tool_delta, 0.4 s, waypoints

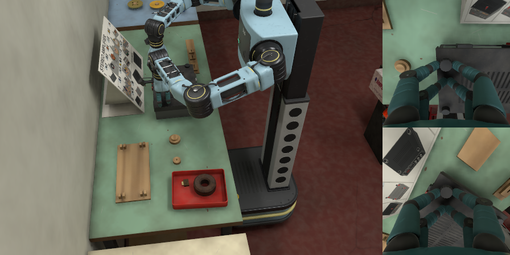R -192 1110 1425, 0 100 0, 77 1 63, 18, tips 18 -17 131, 19 18 131, -19 4 130, -19 -7 131. L -161 1112 1207, 0 100 0, -10 0 99, 20, tips 19 17 131, 19 -19 131, -19 -5 131, -19 8 131. Base. Camera 2030, -3 73 68, 100 4 0

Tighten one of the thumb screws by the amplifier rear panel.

R502493501500500548484t500508496i500486495m500488494r500512494 L502492501500500549484t500491496i500514495m500511494r500488494 B500500500
